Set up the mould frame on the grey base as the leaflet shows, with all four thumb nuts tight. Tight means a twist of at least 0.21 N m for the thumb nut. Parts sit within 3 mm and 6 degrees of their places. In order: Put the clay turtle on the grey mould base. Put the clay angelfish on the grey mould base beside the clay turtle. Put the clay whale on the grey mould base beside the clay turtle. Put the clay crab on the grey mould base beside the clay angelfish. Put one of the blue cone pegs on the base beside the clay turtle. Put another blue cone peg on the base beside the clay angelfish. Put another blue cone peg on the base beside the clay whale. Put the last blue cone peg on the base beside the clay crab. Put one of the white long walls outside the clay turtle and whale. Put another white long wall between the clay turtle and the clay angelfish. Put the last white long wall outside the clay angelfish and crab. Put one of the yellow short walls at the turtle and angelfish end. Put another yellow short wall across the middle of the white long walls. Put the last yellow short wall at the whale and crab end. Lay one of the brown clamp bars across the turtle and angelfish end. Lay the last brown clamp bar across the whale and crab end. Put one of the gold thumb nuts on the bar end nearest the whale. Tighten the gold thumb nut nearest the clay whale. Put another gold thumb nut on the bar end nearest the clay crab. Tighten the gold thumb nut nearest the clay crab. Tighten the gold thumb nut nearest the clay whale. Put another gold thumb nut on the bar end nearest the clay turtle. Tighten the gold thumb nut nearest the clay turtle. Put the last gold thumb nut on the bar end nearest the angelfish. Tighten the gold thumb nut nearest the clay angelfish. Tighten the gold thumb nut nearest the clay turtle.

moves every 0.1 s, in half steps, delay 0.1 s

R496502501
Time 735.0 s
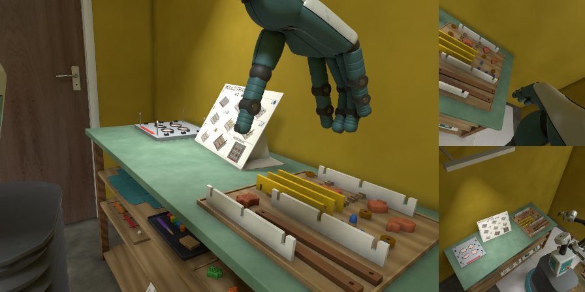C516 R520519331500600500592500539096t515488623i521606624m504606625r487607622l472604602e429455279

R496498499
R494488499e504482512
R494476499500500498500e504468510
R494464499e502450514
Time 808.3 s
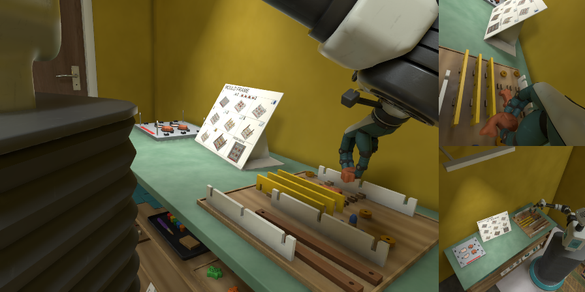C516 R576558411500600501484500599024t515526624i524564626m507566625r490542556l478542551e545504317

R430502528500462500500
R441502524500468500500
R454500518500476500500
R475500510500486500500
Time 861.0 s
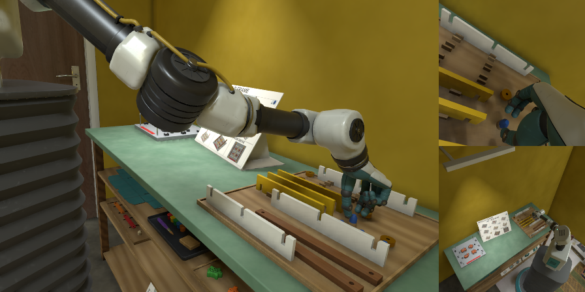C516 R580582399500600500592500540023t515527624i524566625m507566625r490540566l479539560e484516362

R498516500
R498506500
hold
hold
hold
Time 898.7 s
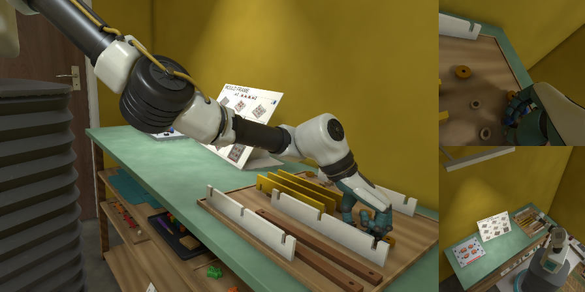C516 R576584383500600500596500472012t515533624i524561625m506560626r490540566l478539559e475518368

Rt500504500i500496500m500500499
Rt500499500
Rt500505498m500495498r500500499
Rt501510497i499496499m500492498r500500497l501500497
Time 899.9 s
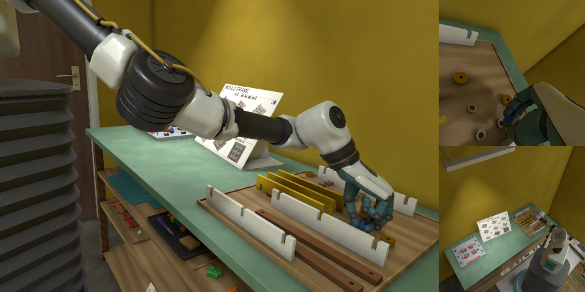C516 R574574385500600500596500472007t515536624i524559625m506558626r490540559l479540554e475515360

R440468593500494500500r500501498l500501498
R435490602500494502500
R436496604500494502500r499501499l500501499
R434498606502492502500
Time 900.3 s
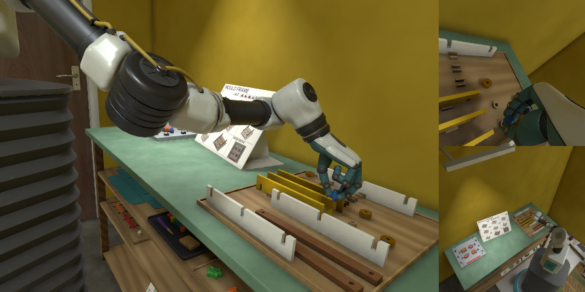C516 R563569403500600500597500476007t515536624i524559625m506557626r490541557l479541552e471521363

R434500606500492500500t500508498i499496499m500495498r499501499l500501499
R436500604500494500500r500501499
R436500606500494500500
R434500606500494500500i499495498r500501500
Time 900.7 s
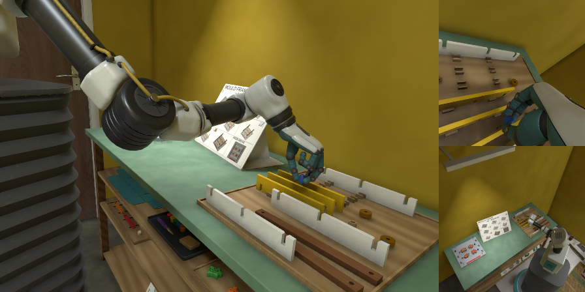C516 R549569427500600500598500481008t515535624i523559625m506558626r490542556l478542551e464530378

R434502604500494500500
R436502604500492500500
R436500604500492500500
R434500604502494500500
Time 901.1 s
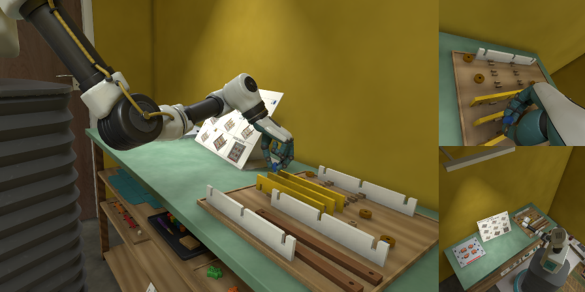C516 R537569448500600500599500486007t515535624i523559625m506557626r490543556l478542551e454535396

R434502604502494500500
R436502604500494500500
R436500604500492500500
R442500592
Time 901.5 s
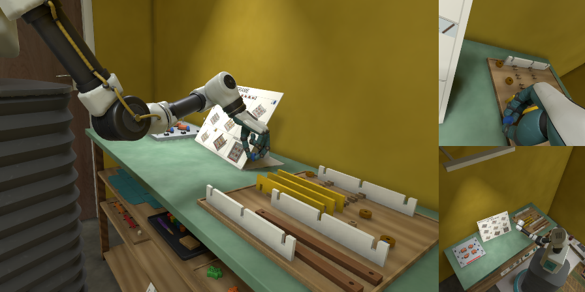C516 R524569469500600500599500490007t515535624i523559625m506557626r490543556l478542551e444535414

R453500572500496500500
R471500545
R487502518502498500500
hold
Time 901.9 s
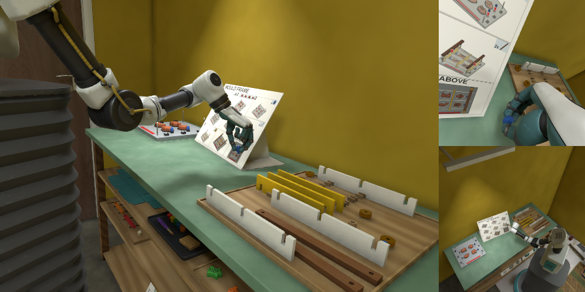C516 R518569480500600500600500492007t515535624i523559625m506557626r490543556l478542551e440533422

hold
hold
hold
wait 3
B501500501
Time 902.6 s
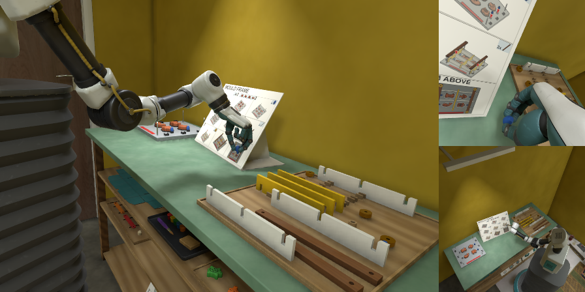C516 R518569480500600501600500492007t515535624i523559625m506557626r490543556l478542551e440533421

B504503507
B511509518
R496502503498500500500 B519516531
R497502507 B527521543
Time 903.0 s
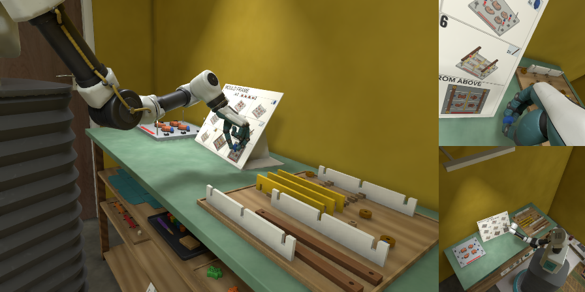C516 R513568490500600501600500497007t515535624i523559625m506557626r490543556l478542551e438533430

B533526553
B538531563
B541535569
B544538575
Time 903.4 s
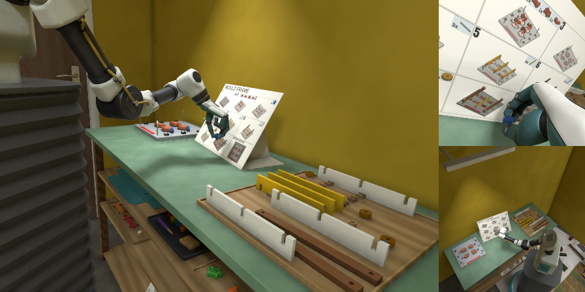C516 R493569533500600500599500514007t515535624i523559625m506557626r490543556l478542551e429533460

B546540578
B546541579
B545540578
B542538573
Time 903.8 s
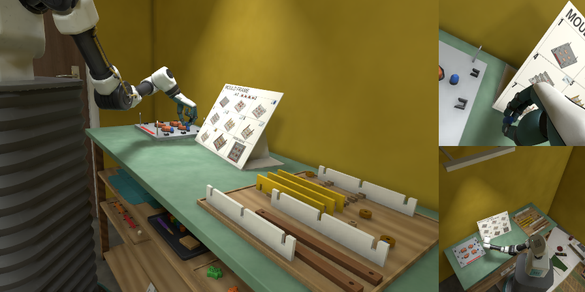C516 R456569581500600499593500536007t515535624i523559625m506557626r490543556l478542551e410533495

B540535568
B536531561
Rt500509497m500496499 B531526552
B524520540
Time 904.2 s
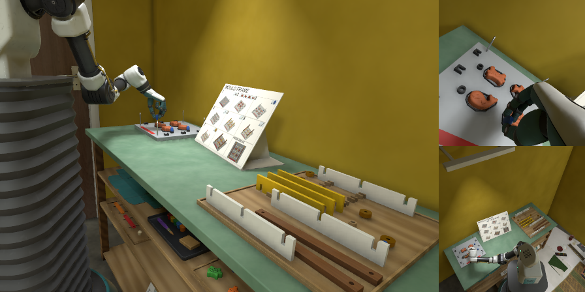C516 R417569613501600499586500552007t515535624i523559625m506557626r490543556l478542551e390533519

B517513528
B509507516
hold
hold
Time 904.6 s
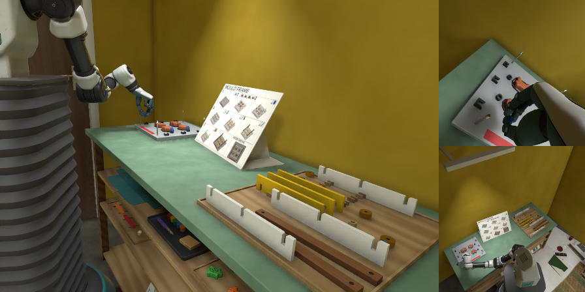C516 R406569621500600500583500556007t515536624i524559625m507558626r490543556l478542551e384533526

hold
hold
hold
hold
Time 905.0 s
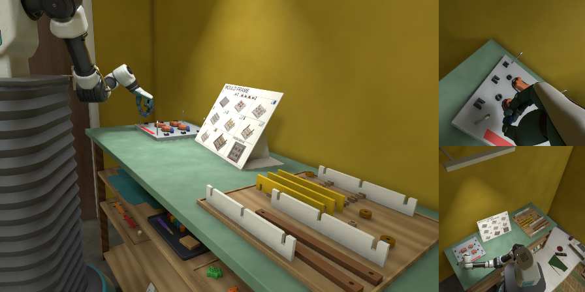C516 R406569621500600500583500556007t515536624i524559625m507558626r490543556l478542551e383533526

hold
hold
R517502517
R533502539
R548508561
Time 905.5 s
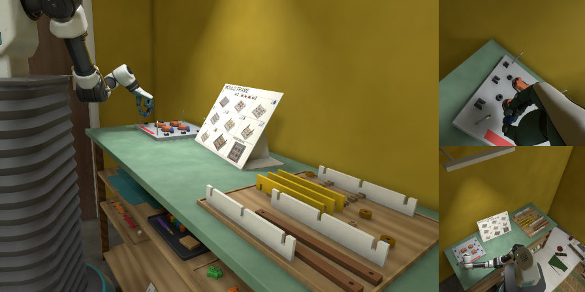C516 R408569623500600500583500556007t515536624i524559625m507558626r490543556l478542551e385531530

R551518567t501510496m499495497
R541528552t501512496i499494498m499494497
R525532530t501513496i499493498
R510526511
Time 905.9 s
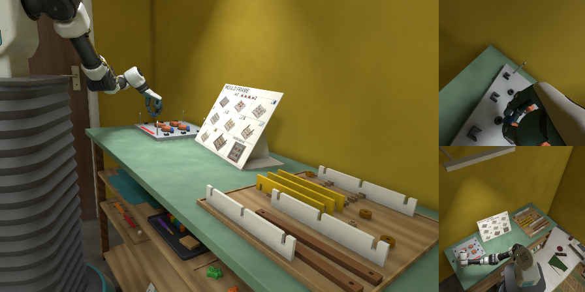C516 R416573635500600499583501556007t515536624i524559625m506557626r490543556l478542551e388521541

R504510501
Rt500508497i499495498m500496498
hold
hold
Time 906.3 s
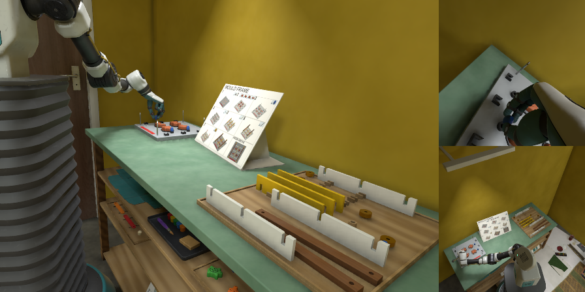C516 R417575636500600500583500556007t515536624i524559625m506557626r490543556l478542551e388520541

hold
hold
R504502497
R506502499
hold
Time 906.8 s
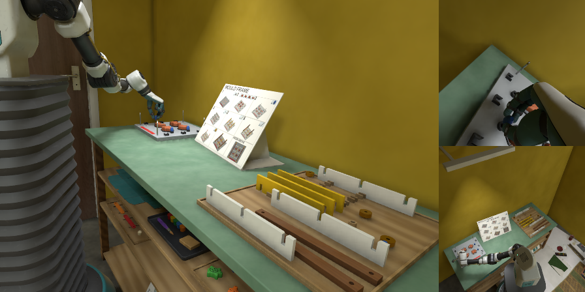C516 R417575636500600500583500556007t515536624i524559625m506557625r490543556l478542551e388520541

hold
R501500496
hold
R501506494
R502514488
R502520486
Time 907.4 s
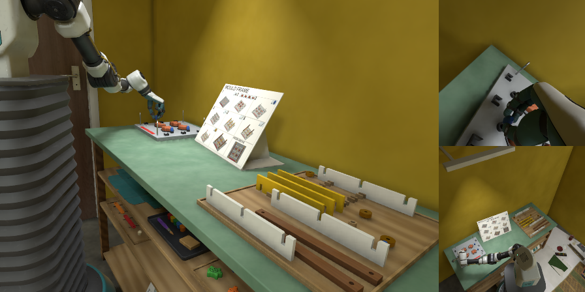C516 R417576636500600500583500556007t515536624i524559625m506557625r490543556l478542551e388521541

R502520489
R501516496
R502516498
R502512498
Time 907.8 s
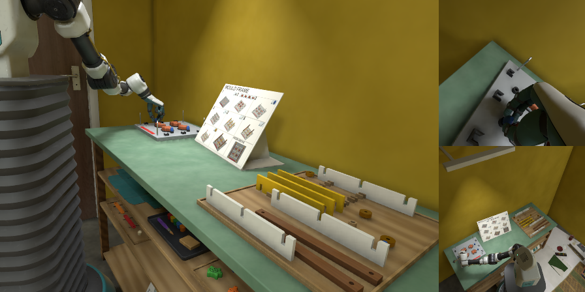C516 R417579634500600500583500556007t515536624i524559625m506557625r490543556l478542551e388521540

R501510496
hold
hold
Rt500504499i499497499m500498499
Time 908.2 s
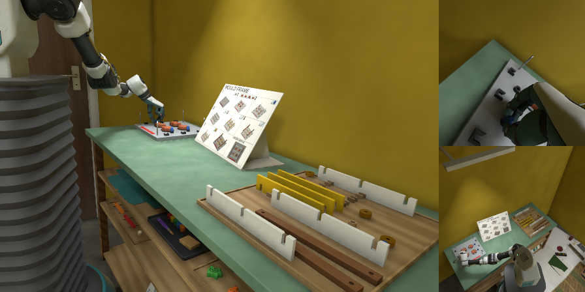C516 R417580634500600500583500556007t515536624i524559625m506557625r490543556l478542551e388521540

Rt500499500i500499500m500499500
Rt500498500i500502500m500502500
Rt500496500i500504500m500504500
Rt500494500i500508500m500510500r500499502l500499501
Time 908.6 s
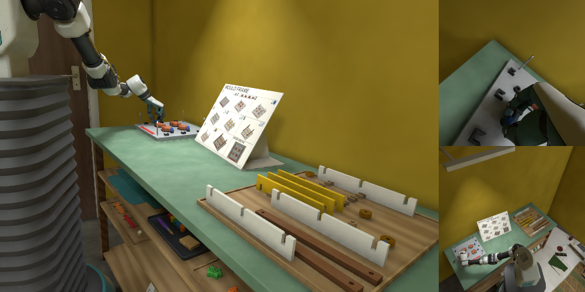C516 R417580634500600500583500556012t515533624i524561625m506559625r490543556l478542551e388521540

Ri500507500m500510500r500498504l501497503
Ri500503500m501505500r500499503l501498505
Rt500498500r500499506
R502484498l500500502
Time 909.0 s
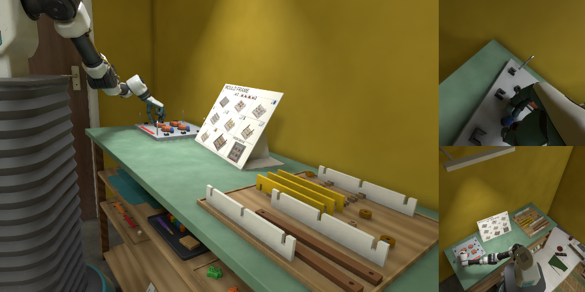C516 R417581634500600500583500556024t515528624i524567625m506567625r490541561l479539555e388521540

R503458495r500499505l500500503
R503442479500504500500r500500502
R501448445500512500500r500500502
R496464414500518500500l500500502
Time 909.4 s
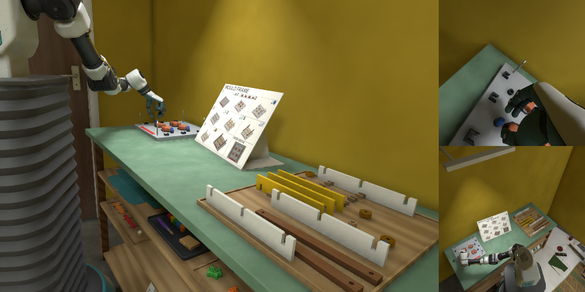C516 R417570628500600500585500552024t515527624i524567625m507567625r490540566l478539558e389526536

R495480393500520500500
R495492393500520500500
R497500407498518500500
R499502431498514500500l501500500
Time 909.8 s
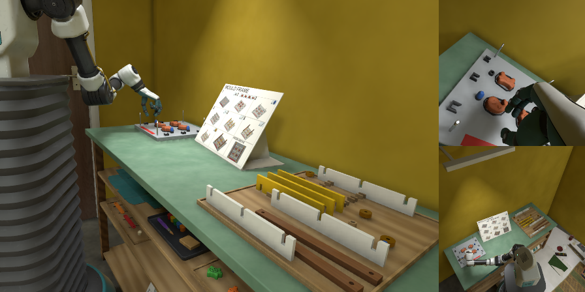C516 R416568611500600501591499542024t515527624i524567625m507567625r490540566l478539559e389537520

R500502464
hold
hold
hold
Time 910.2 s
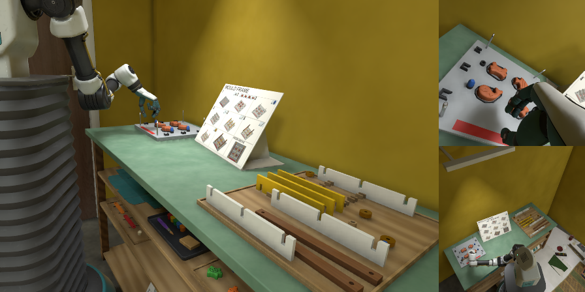C516 R416568606500600500592500539024t515527624i524567625m507567625r490540566l479539559e389539517

hold
hold
B497497496
B492493489
B486489482
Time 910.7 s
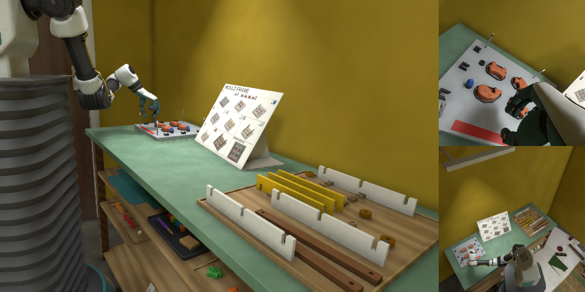C516 R418568605501600500592500538024t515527624i524567625m507567625r490540566l479539559e391539515

B481486476
B476482470
B472478463
B468475458
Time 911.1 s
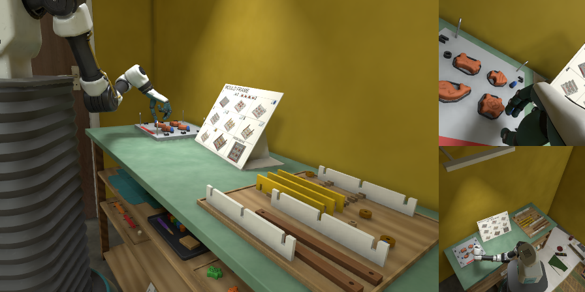C516 R441568586500600500596500529024t515527624i524567625m507567625r490540566l479539559e403539502

B465473454
B461471450
R496502501500502500500 B457468447
B456467444
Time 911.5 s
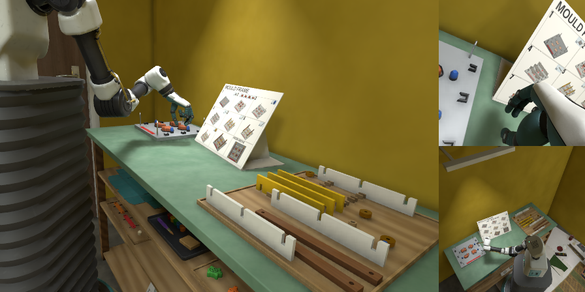C516 R468568559500600500599500516024t515527624i524567625m507567625r490540566l479539559e419538480

B456468443
R496502503 B455467442
B456468443
B457468444
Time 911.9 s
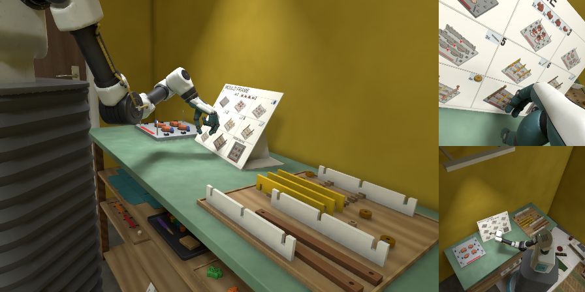C516 R498568515500600500600500497024t515527624i524567625m507567625r490540566l479539559e435538450

B458469445
B460470448
B463473452
B467475457
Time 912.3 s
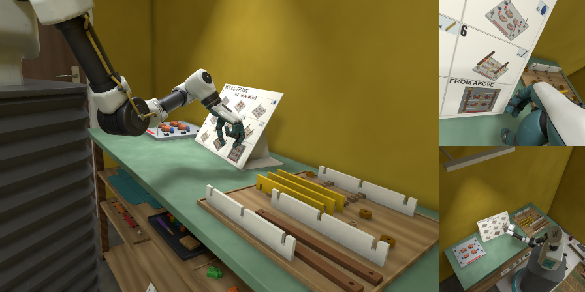C516 R515568481500600500599500484024t515527624i524567625m507567625r490540566l479539559e445538421

B471478463
B475480468
B481484474
B486488480
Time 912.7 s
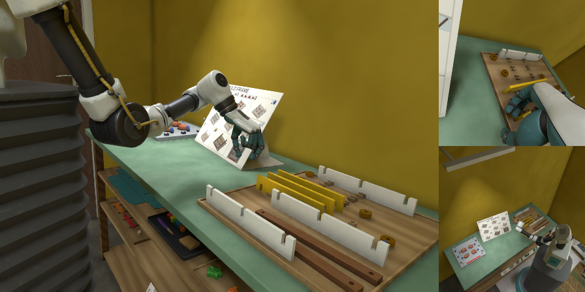C516 R524568455500600500597500475024t515527624i524567625m507567625r490540566l479539559e449538402

B490493487
hold
hold
hold
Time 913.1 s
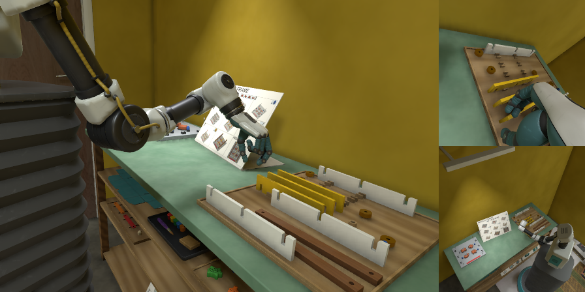C516 R526568449500600500596500473024t515527624i524567625m507567625r490540566l479539559e449538397

hold
hold
hold
hold
R516500475500502500500t500499500i500501500
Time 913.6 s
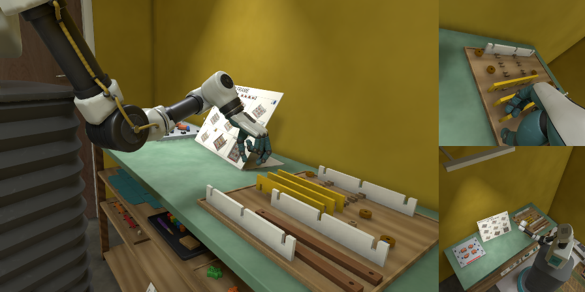C516 R526568449500600500596500473024t515527624i524567625m507567625r490540566l479539559e449538397

R536500450500504500500t501503500i500499500m500498499r500500499
R556500422500504500500t501499500i500501500m499500500r500499500
R566500410500506500500t501503500i499499500m500498500r500500499
R571500403500506500500t501507498i499496499m500496499r500500497l500500498
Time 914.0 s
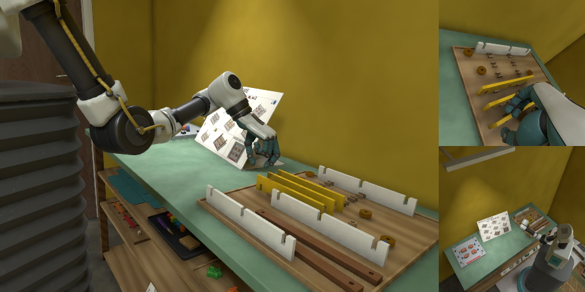C516 R534568439500600500596500471024t515528624i524567625m506566625r490540566l479539559e458538386

R571500403500506500500t501510498i499495499m500495498
R571500403500506498500t499497501i501501501m500502501r500500501l500500501
R571498403500508498500i501503501m500504501
R571500403500508500500
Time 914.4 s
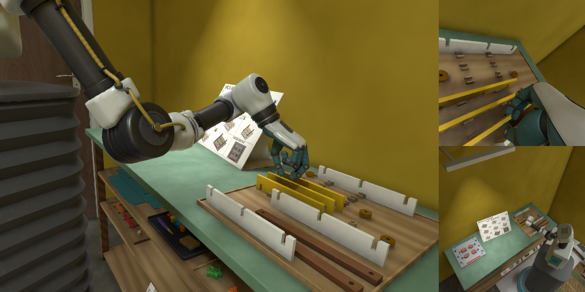C516 R551568417500600500594500466020t515530624i524565625m506565625r490540565l479539559e470534369

R571500403500506500500m500501500
R569500404500506500500t500499500
R569500404500506498500
R570500406500506498500
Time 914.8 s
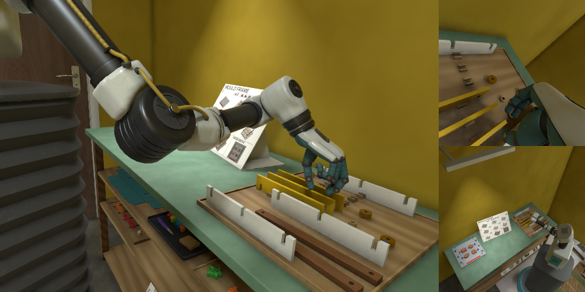C516 R564569400499600500592501462023t515528624i524566625m506567625r490540566l479539560e479525356

R569504404500506498500
R570516406500506500500
R563530413500506500500
R545544440
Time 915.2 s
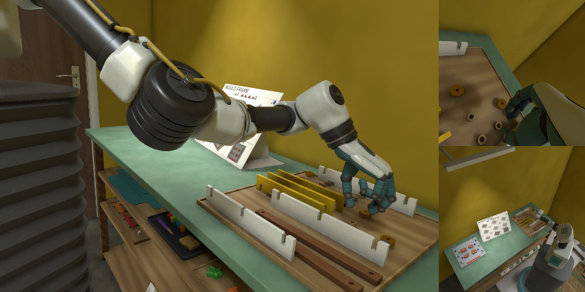C516 R579571382499600500591501458024t515527624i524566625m506567625r490540566l479539560e485518352

R523548466500504498500
R504536489
hold
hold
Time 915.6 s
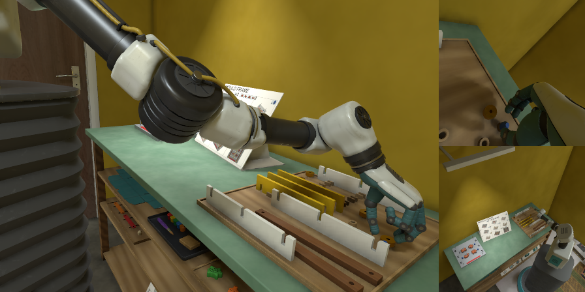C516 R584578375499600500590501456024t515527624i524566625m506567625r490540566l479539560e485519357

hold
hold
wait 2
R494498501
hold
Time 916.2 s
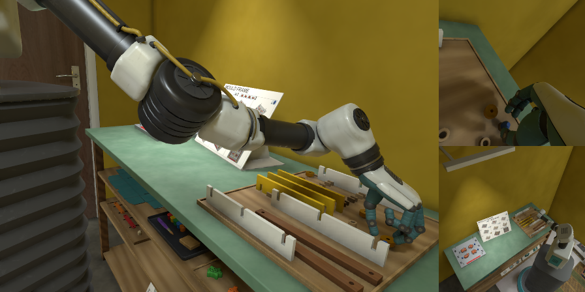C516 R583578375500600500590500456024t515527624i524566625m506567625r490540566l479539560e485519357

hold
hold
R494512491500500498500
R493524485
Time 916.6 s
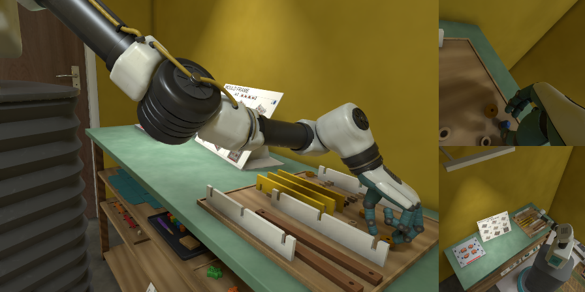C516 R583580374500600500590500456024t515527624i524566625m506567625r490540566l479539560e485519356

R494530487
R497524494
R496516499
hold
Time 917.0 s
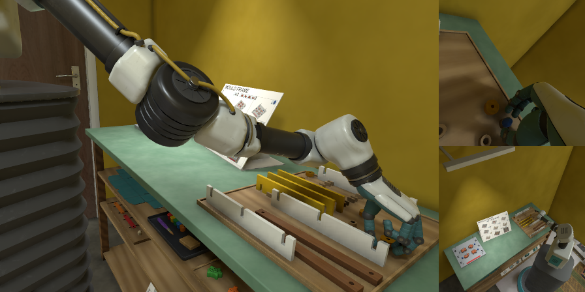C516 R583584373500600500590500456024t515527624i524566625m506567625r490540566l479539560e484520358

hold
hold
hold
R498498498
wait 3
Rt500505500i500495500m500495500
hold
Rt500505500i500495500m500495500
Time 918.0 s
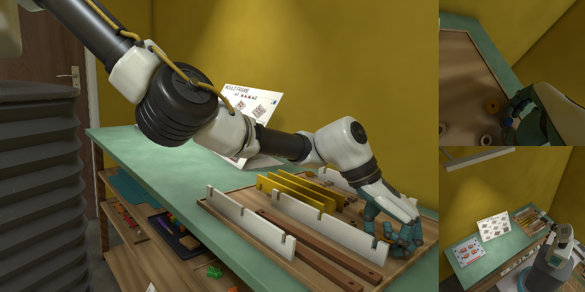C516 R583584373500600500590500456017t515531624i524563625m506563625r490540566l479539560e484520358

Rt500504500i500495500m500495500
Rt500502500i500495500m500495500
Rt500499500i500495500m500495500
R498500498i500499500m500495500
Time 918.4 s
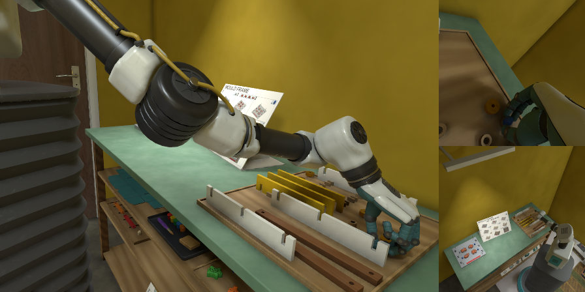C516 R583584373500600500590500456010t515532625i524558626m506558625r490540566l479539560e484520358

Rm500495500
Rt501508498i499497499m500499499l500500499
Rt501513497i499494498m500498498r500500497l500500497
Rt501510498i499496499m500500499l501500497
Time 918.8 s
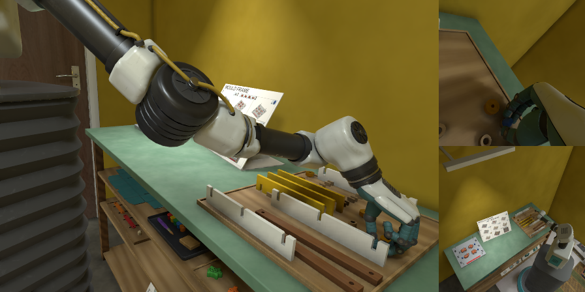C516 R583584373500600500590500456008t515533624i524557626m506556625r490540565l478539559e484520358

Ri499495499m500497499r500500497
Rt501510497i499495498m499496498r500500497l501501498
R498494498i499494498l501500498
R498472498t501511497r500500497l500500498
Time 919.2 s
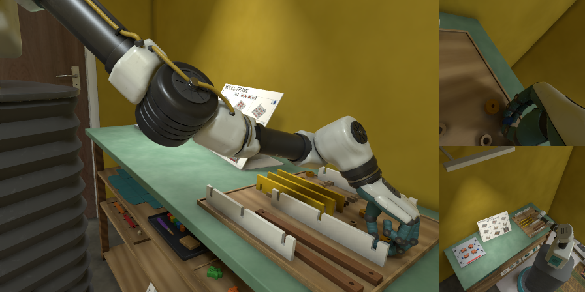C516 R583584373500600500590500456007t515534624i524557626m506556625r490540561l479540555e484520357

R494444503i498494498r500500497l500500498
R480430524500498500500i498493498m500496498l500500498
R461432549500494500500t501512496i498492497m500495498r500501498l500501498
R443454574500490500500t501513496i498491497r500501498l500501498
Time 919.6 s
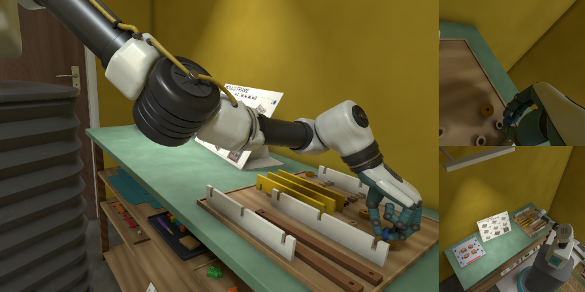C516 R581573376501600500590499457007t515534624i524557626m506555625r490540559l479540553e484518349

R433476588500488500500
R426494595500488502500r499501499l500501499
R429498597500488502500
R429500597500488502500
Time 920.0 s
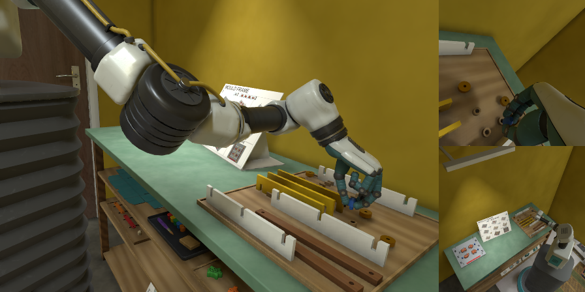C516 R567569396501600500594499465007t515534624i524557626m506555625r490541557l478541551e479524352

R429500597500488500500r500502499
R427500597500488500500
R427500597500486500500
R428500595500486500500
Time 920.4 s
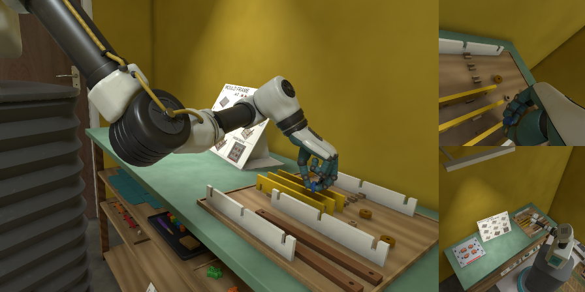C516 R554568413501600499596499472007t515534624i524557626m506555625r490543556l478541551e470533365

R428500595502488500500
R428502595500488500500
R427502597500488502500
R427502597500488502500
